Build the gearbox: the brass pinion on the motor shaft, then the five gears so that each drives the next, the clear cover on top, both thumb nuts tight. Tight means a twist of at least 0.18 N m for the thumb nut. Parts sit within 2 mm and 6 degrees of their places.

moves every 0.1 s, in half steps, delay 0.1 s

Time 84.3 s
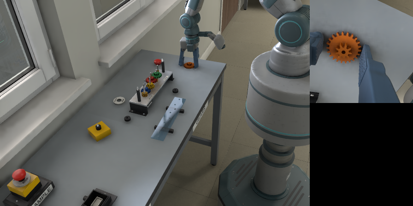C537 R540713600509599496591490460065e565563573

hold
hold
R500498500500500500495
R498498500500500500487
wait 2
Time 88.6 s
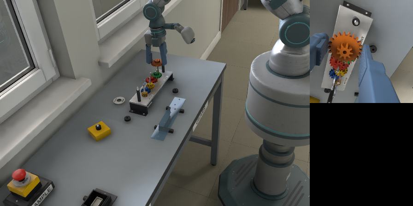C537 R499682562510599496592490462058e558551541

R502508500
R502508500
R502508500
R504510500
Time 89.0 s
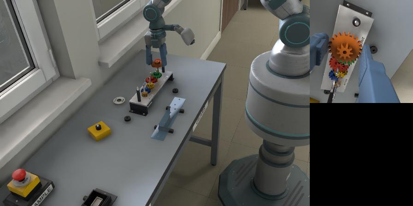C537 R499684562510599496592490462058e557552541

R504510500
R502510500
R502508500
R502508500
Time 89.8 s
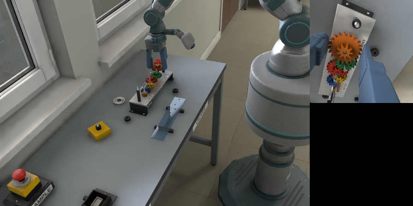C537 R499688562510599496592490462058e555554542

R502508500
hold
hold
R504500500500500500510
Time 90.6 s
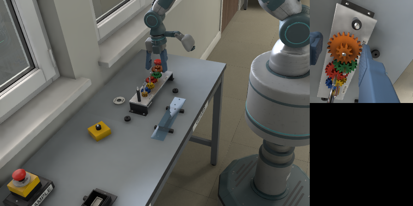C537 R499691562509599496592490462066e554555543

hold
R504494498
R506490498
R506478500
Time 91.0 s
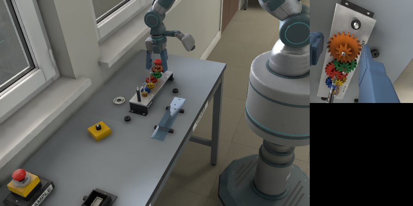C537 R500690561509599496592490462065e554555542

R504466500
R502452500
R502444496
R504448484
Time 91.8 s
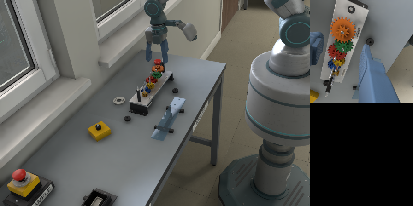C537 R501676554509600496592490461065e562546536

R519496393
R519498391500502504500
R519502391
R519508391
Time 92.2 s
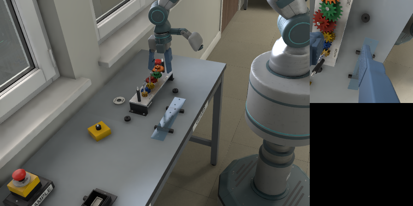C537 R503676536508600497592491461065e565543526

R519518391498500502500
R517532397498502504500
R517546403
R516566420498502502500
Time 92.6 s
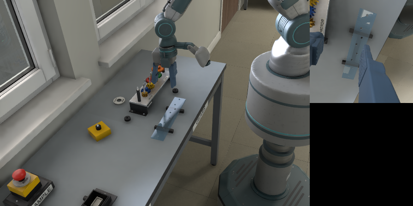C537 R506679513506600498592494460065e565542515

R512582436500500502500
R509588460500500502500
R505580480498500504500
R504560494
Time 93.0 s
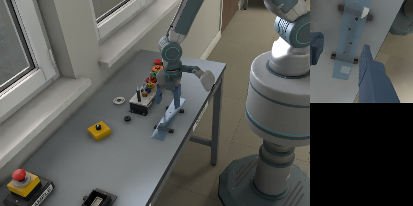C537 R509696497505600499591496459065e556550506

R502538500
R500518500
hold
hold
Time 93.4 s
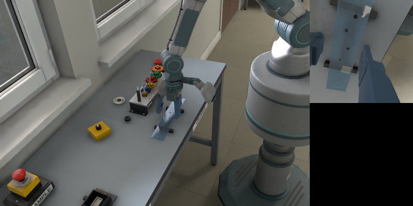C537 R509705496503600498591496459065e550556505

hold
R504500500
R504504500
R502508502
R500510502
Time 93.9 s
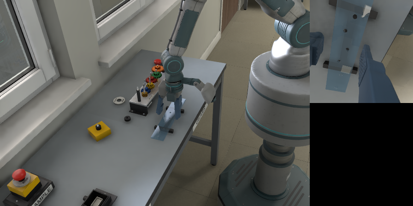C537 R509706496503600498591496459065e550557505

R502510502
R502510500502500500500
R502508500
R500508500
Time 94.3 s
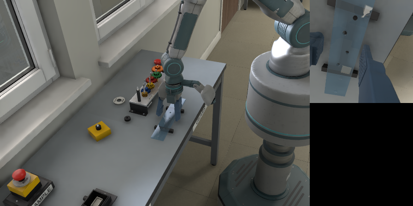C537 R509709496503600499591496459065e548558504

R500508502
R500508502500500500492
R500506500
R500502500
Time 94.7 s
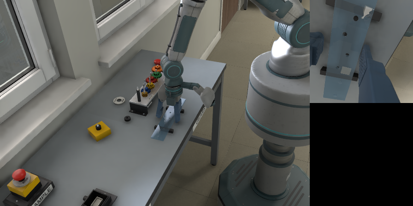C537 R508711496503600499591496459065e546560504

hold
R502496502500500500460
R502496500500500500460
R502496500500500502490
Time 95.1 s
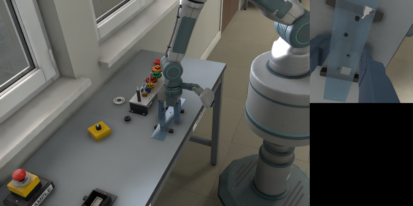C537 R508712496504600499591496459053e546561504

R502496500500500502490
R502496500500500500490
hold
hold
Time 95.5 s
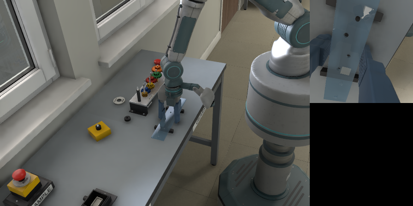C537 R508711496503600499591497459052e546561504

hold
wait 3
R502476500500504502500
R502452500500510502500
R502430502498534500500
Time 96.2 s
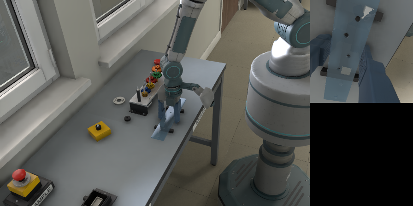C537 R508711496504600499591496459052e547560504

R500424504498560500500
R496420510500578500500
R494420514500584500500
R489424522500588500500
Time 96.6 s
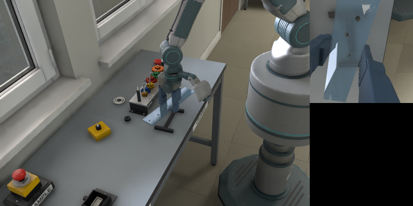C537 R508698497502600498574497433052e556550507

R485428530500588500500
R479438541500588500500
R473448551500588500500
R468462559500588502500
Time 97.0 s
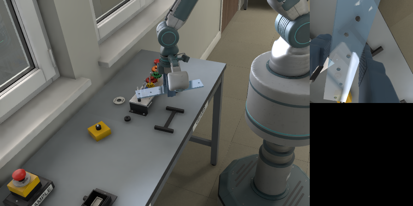C537 R504681503501600497511497401052e564543512

R466474565500588502500
R464486567500588502500
R464492569500588500500
R464496569502586500500
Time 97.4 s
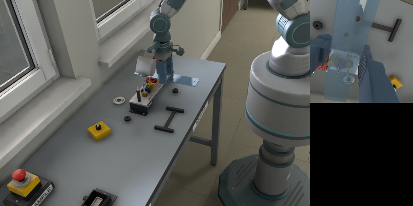C537 R498676515499600496456496410052e564543518

R464496569502586502500
R464498569502588502500
R466498571502588502500
R466498571502588502500
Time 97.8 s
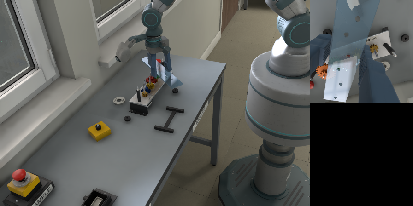C537 R489676531497600498408497462052e560546525

R466500567502586502500
R468506561502578500500
R473516551502568500500
R485524534502548502500
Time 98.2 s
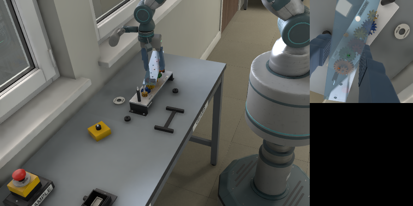C537 R483676544497600500401497516052e556551531

R494528516502528502500
R500518504
R502504500500504500500
hold
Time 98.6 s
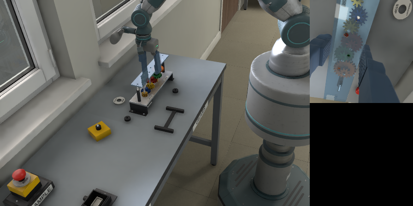C537 R479682550497600502411496546052e552555533

hold
R502498500500498500500
R502502500
R500506498
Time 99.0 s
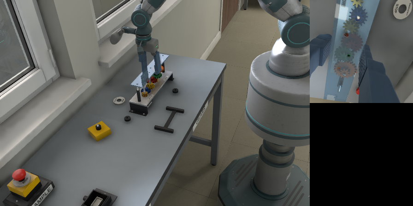C537 R479682550497600502412497546052e552555533

R502508498
R502508500
R502508500
R502508500
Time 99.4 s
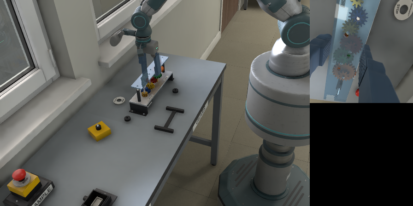C537 R479684550497600502411497546052e551556534

R502508500
R504508500
R504508500
R504508500
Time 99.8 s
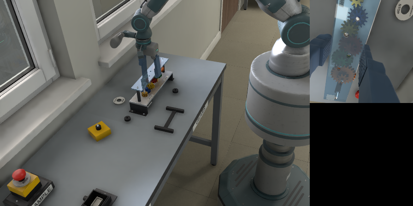C537 R479687550497600502411497546052e549557534

R502508500
hold
R502500500500500500500
hold
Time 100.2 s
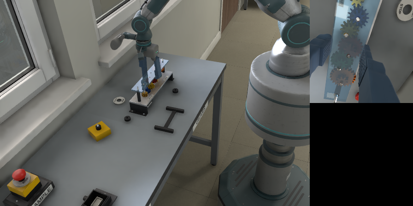C537 R479688550497600501411497546052e549558534

hold
R502498500500500502510
R502498500500500502508
hold
R502496502
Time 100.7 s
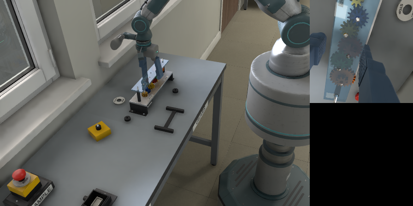C537 R479688550497600501411497546061e549558534

R502494502
R500492502
hold
R500490502
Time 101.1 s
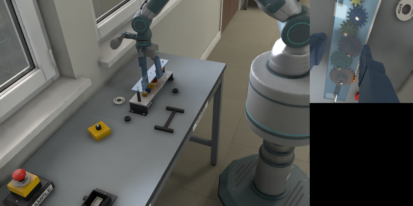C537 R478688550497600501411497546060e549558534

R502480500
R502466500
R502460500
R500458498500498500500
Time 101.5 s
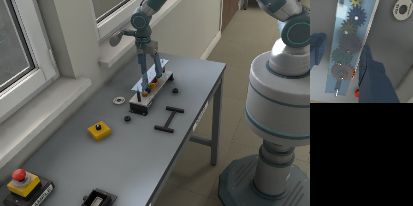C537 R478684550497600501411497546060e550556534

R498460482500492500500
R491464466500482500478
R487474456500462500500
R487488454500442500500
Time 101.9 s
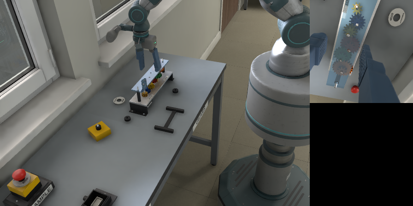C537 R477677547497600501408497540060e553553532

R487496452500428500500
R487498450500420500500
R487496450500418502500
R487496450500418502500
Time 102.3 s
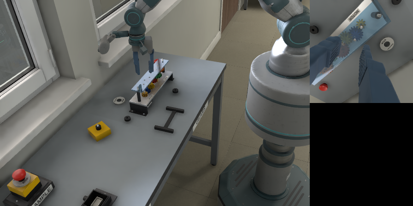C537 R473676536497600500401497484038e552554527

R487496450498418500500
R487498450498418500500
R487500450498418500500
R489500450500418500500
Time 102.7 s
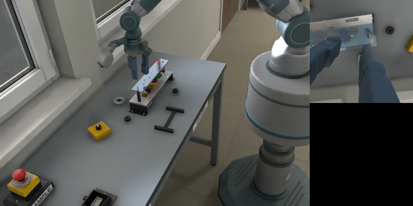C537 R470676527497600498422496437038e550555523

R487504452500418500500
R487508452498418500500
R489516454498420500500
R489520458498420500500
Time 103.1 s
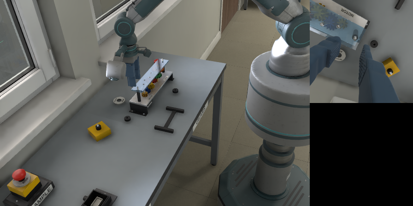C537 R466678515499600496479496402038e546559518

R491528462500418500500
R491534466500418500500
R495538472500418500500
R495540478498418500500
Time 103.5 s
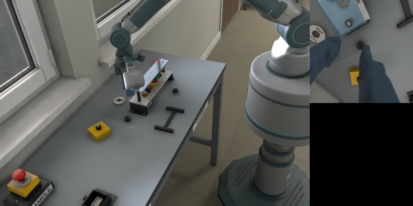C537 R463684508502600496537496407038e542565514

R498544482498418500500
R498548486500418500500
R500548490500418502500
R502546494500420500500
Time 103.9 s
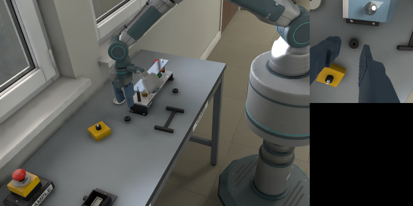C537 R462693504504600497579495439038e537572512

R502542496500428500500
R500540498500438500500
R502536500500456502500
R504530502502472502500
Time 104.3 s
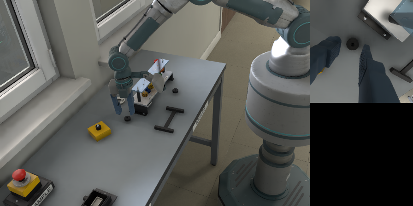C537 R462704503506600499599494492038e533579510

R502516500
R502504500500496500500
hold
hold
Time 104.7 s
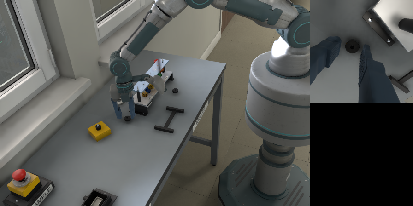C537 R462707503505600500600495501038e532581510

hold
R502500500500502500500
R502504502
R502508502500502500500
R502508502
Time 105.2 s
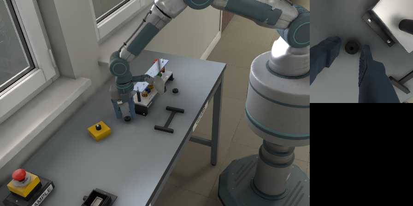C537 R462708504505600500600495500038e532582510

R502508500
R502508500
R500510500
R500510500500500500496
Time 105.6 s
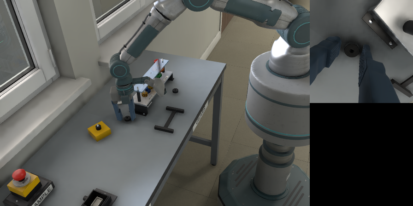C537 R462710504505600500600495499038e531584510

R500508500
R502504500
R502500500
hold
hold
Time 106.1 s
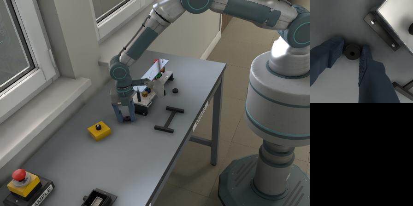C537 R461713504506600500600494499034e530585510

hold
hold
R500498500500500502496
R498498500500500502487
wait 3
